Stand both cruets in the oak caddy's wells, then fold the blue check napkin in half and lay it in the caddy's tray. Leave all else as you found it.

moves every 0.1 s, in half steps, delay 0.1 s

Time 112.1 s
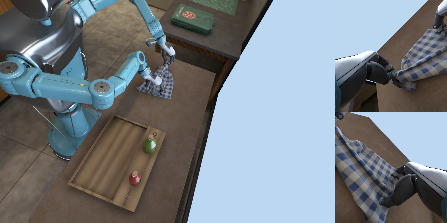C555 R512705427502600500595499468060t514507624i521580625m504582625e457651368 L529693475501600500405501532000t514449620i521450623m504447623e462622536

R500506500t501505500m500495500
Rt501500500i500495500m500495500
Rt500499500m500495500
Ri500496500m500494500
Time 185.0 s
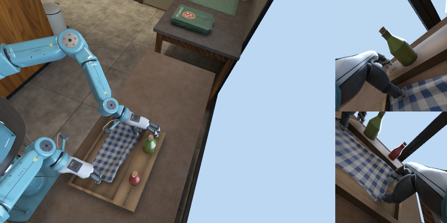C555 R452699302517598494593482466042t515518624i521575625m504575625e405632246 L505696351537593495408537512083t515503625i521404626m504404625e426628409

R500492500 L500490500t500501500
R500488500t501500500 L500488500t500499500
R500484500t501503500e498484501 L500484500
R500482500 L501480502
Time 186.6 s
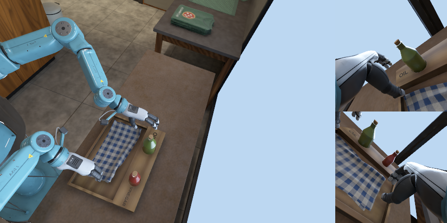C555 R456687301514599495593485466042t515518624i521575625m504575625e404625244 L502683353537593495408537513081t515501624i521405626m504405625e422620414

R534506503505500513500 L485500506500504504500t500497500i500501500
R532508503505500513500 L485502506t500492501i499506501m500504500
R530512504504500511500 L484500504502504503500t500499500i499500500m500501500
R525514504506500510500 L482500505500504504500t500494500i500503500m500502500
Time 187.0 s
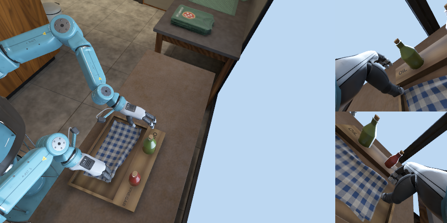C555 R462689302504600498594496466042t515518624i521575625m504575625e405627246 L499683355535594494408535515072t515496625i521409626m504407625e421619416

R522514501505500509500 L482500508500504504500t500502499i500498499m500502500
R516516500504500507500 L482502508t500499500
R510520501 L481502506500504504500t500490500i500506500m500506500
R505524501 L481500506500504504500t500499500i500504500m500504500
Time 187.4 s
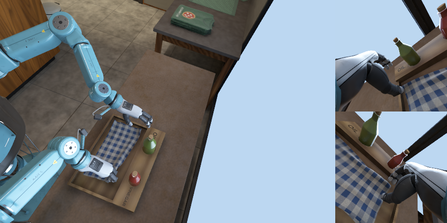C555 R466692303497600501594503466042t515518624i521575625m504575625e406630248 L495683356532595494407533517071t515495625i521408625m504409625e419618419

R504526502 L479500507502504503500t500496500m500501500
R503524501 L479502507502504503500t500494500i500505500m500503500
R502522499e502504503 L479502507500506504500t500501500i501500500m500501500
R501518497 L479502507500506504500t500497500i500503500m500503500
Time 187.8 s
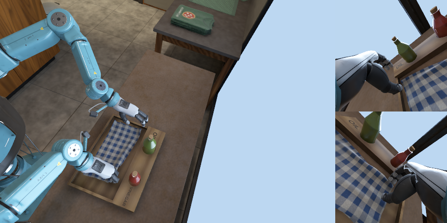C555 R467697303498600501594503466042t515518624i521575625m504575625e406633249 L490683358529595494407530521059t515487625i521414626m504413625e417617422

R502514499 L480502509500504504500t500503500m500502500
R500512500 L480502509500504504500t500500499m500503500
R500508500 L479502507501504506500t500499500m500501500
R500504500498500501500 L479504507501504506500t500493500i500504500m500502500
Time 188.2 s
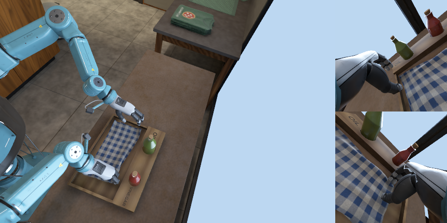C555 R467700303498600501594503466042t515518624i521575625m504575625e407634250 L486684359526596493407527524058t515489624i521416625m504416625e414616426

L482504508503504505500t500499500i501500500m500501500
L482504508503506505500t500493500i500505500m500503500
L481506506501506506500t500501500i500502500
L483506507500504504500t500496500i500503500
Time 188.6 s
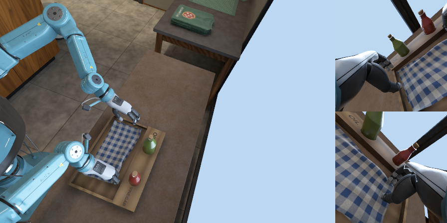C555 R467700303497600501594503466042t515518624i521575625m504575625e407635250 L481685361522597494407523528050t515484625i521419626m504418625e412615428

R500496500 L483506507500502504500t500490498i500507499m500504499
R500490500 L483506507503504505500t500501500i500501500m500501500
R500480500 L485506506503504505500t500497500i500504500m500503500
R498474501 L485506506500504504500t500504500i500501500
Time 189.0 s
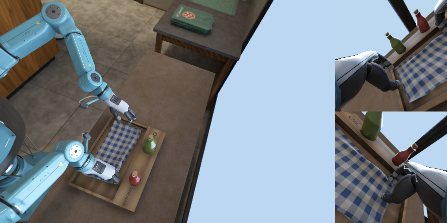C555 R467699303497600500594503466042t515518624i521575625m504575625e407634250 L477686363518598494407519531043t515480624i521423625m504421625e410615430

R494466501 L485506506t500499500m500501500
R492460502 L487506505502502503500t500502500i500501500m500502500
R488456502 L489504504502502503500t500498500i500501500m500501500
R485458502 L492504502502502503500t500494500i500504500m500502500
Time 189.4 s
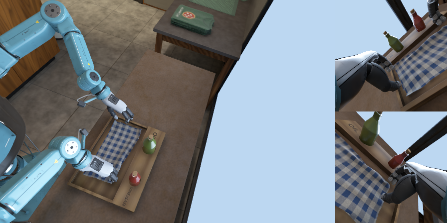C555 R466691303497600501594503466042t515518624i521575625m504575625e406631249 L474687364515599494407516533042t515481624i521425625m504423625e408615432

R489474501 L495502503501502502500t500501500i500500501
Li500499500
R500500500
hold
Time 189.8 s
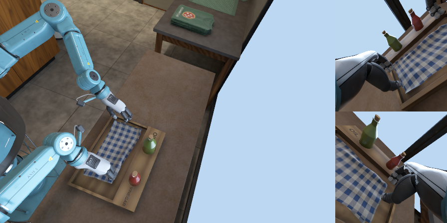C555 R464687303497600501594503466042t515518624i521575625m504575625e405628248 L473688364514599495407515534040t515480624i521425626m504424625e408615432

R499498498t500497500i500503500m500504500 L500498500t500503500i500497500m500498500
R495486499 L501488502t500503500i500497500m500497500
R490472499i500503500m500503500e493478492 L500476504501500502500t500503500i500497500
R483462498501500497500t500494500i500506500m500506500 L498464508500500504500t500506500i500494500m500494500
R479458496500500496500t500497500i500503500m500502500 L496460509501500506500t500503500i500498500m500498500
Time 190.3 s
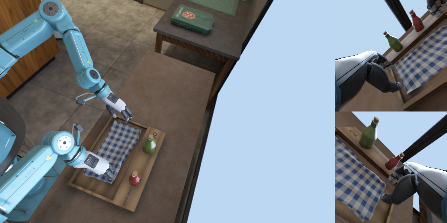C555 R463684303497600501594503466047t515516624i521578625m504579625e405625248 L474685365514599495407515534047t515484624i521422625m504422625e407613432

R475454496t500492500i500507500m500507500 L495456512t500507500i500493500m500493500
R470454496499500498500t500498500i500502500m500501500 L494454513502500503500t500502500i500498500m500499500
R464454498t500493500i500506500m500506500 L492452518503500505500t500507500i500493500m500493500
R461454497t500498500i500501500m500501500e484466488 L490452519t500502500i500499500m500499500e485488502
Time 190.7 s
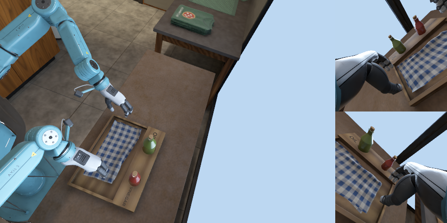C555 R458674302500600500594500466059t515510624i521584626m504584625e402620244 L472676367511599496407512534058t515490624i521416625m504416625e403608433

R459454496t500493500i500507500m500507500 L487452521502500503500t500507500i500494500m500493500
R454456496t500498500i500502500m500502500 L484454525t500502500i500499500m500498500
R451462496t500493500i500507500m500507500 L481458527500500504500t500507500i500493500m500493500
R453464495t500498500i500501500m500502500 L480460525t500502500i500498500m500498500
